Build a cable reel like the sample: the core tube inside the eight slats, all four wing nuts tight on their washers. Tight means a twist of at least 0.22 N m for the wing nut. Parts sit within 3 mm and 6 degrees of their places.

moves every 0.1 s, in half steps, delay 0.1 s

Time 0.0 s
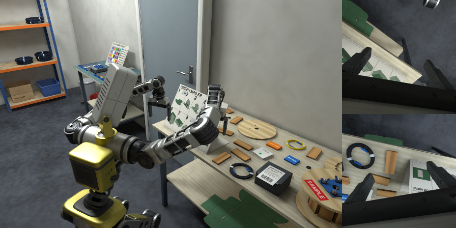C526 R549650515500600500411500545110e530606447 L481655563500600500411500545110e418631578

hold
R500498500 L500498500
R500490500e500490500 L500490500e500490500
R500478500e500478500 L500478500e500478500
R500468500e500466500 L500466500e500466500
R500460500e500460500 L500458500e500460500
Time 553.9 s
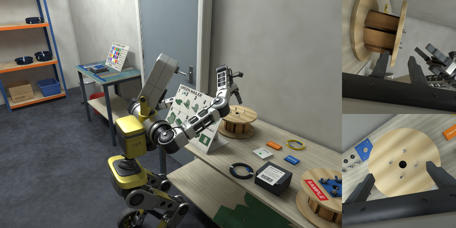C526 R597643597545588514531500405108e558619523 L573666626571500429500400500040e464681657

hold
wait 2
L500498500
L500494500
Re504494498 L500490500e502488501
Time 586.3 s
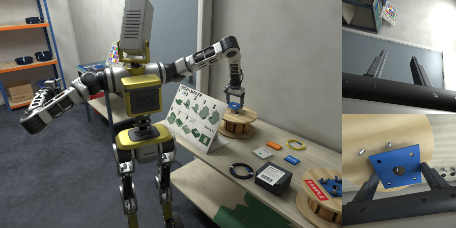C526 R599657607510599511429499571088e570554553 L330614605506500600500400500050e351614483

R504500483
R507502478
R510502473
R511502472
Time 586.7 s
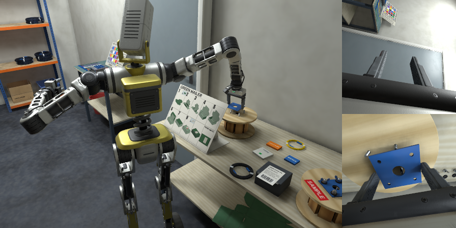C526 R600658603509599511429499570088e570554551 L330614605506500600500400500050e351614483

R510504473
R507504478498500499500
R504504486
R503504492
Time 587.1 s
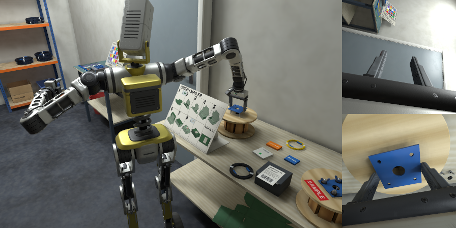C526 R602659598510599510429500570088e569554548 L330614605506500600500400500050e351614483

hold
R501502498
R500500500
hold
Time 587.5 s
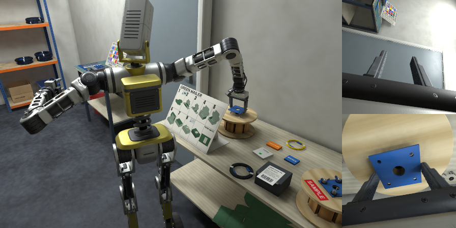C526 R602660597510599510429500570088e569554548 L330614605506500600500400500050e351614483

hold
R500500500
R502500501500502500500
R502500501
R502500501502502501500
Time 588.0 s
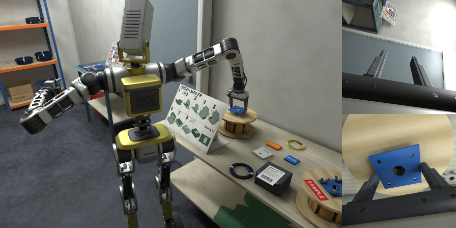C526 R603660597510599510429500571088e570555548 L330614605506500600500400500050e351614483

hold
hold
hold
R500500500
R498502499
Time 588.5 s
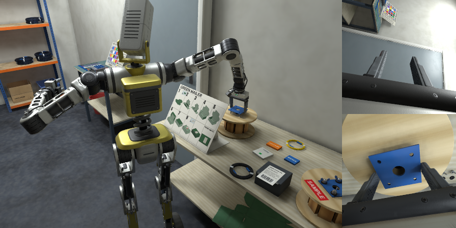C526 R603660597509599511430499571088e570555548 L330614605506500600500400500050e351614483

R498504499
hold
R500502500
R500502500
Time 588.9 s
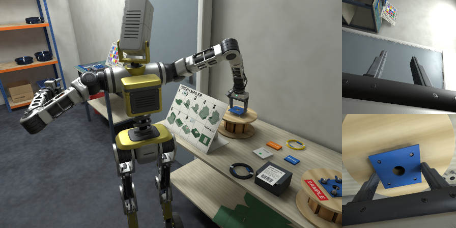C526 R603661597509599511430499571088e570555548 L330614605506500600500400500050e351614483

R500502500
R498502499
R498502499
R498504499
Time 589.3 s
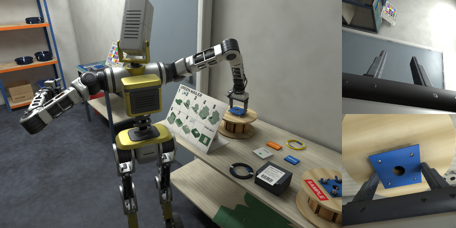C526 R603662597509599511430499571088e570556548 L330614605506500600500400500050e351614483

R500502500
hold
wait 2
R500500500
R500502500
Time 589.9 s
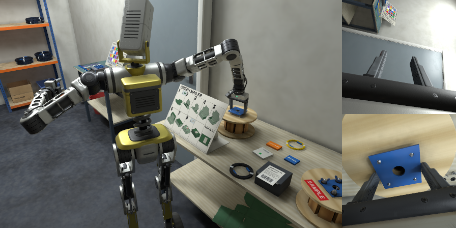C526 R603662597509599511430499571088e570556549 L330614605506500600500400500050e351614483

R500504500
R500506500
R500506500
R502508501
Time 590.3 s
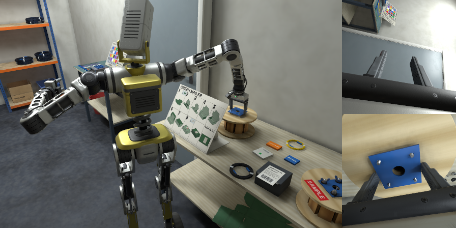C526 R603663597509599510430499571088e571557549 L330614605506500600500400500050e351614483

R502508501
R500508500
hold
R500502500
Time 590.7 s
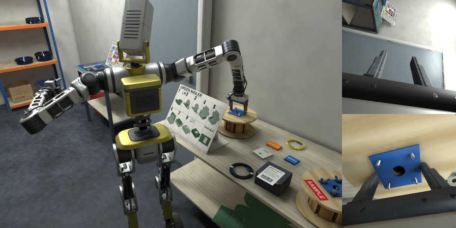C526 R603665597509599511430499571088e572558550 L330614605506500600500400500050e351614483

hold
hold
hold
R500500500500500500514
R500500500500500500510
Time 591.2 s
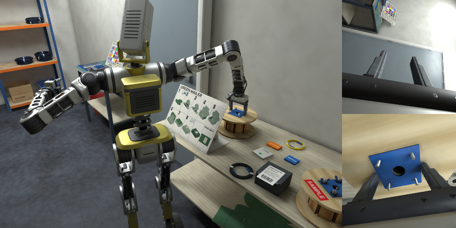C526 R603666597509599510430499571088e572558550 L330614605506500600500400500050e351614483

hold
hold
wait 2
R500494500
R500488500
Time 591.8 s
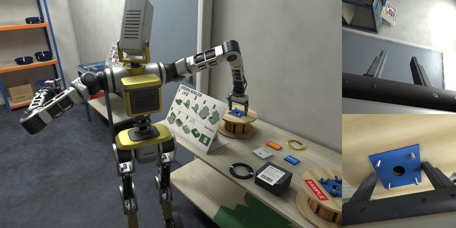C526 R603666597509599510430499571098e572558550 L330614605506500600500400500050e351614483

R500478504
R499470509
R499468523
R501472539500500500494
